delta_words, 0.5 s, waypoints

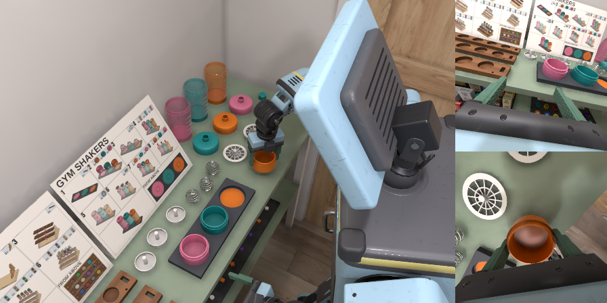R 124 1057 934, 0 100 0, 95 0 32, 83. L -12 1046 453, -83 31 46, 49 0 87, 96. Base. Camera 1106, 0 74 68, 100 0 0

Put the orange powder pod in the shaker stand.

R left 69 up 34 near 84 tipaway 0 close 11 L right 0 B500500500
